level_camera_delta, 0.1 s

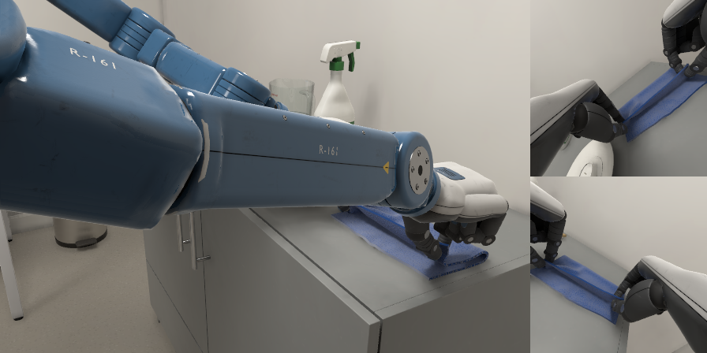R 253 375 654, 18 93 31, 79 -33 52, 0, tips 21 60 174, 23 82 176, 9 64 89, -14 61 80, -31 59 72. L 148 377 835, 30 95 12, -88 32 -35, 0, tips 22 -56 178, 24 -76 179, 9 -64 89, -14 -61 79, -31 -60 72. Camera 412, 0 37 93, 100 0 0

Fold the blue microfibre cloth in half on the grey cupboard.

R494508497500500500500t501506498i501494498m500500500r500500500l500500501 L495507498500500500500t500481494i502518494m500500500r500500500l501500500
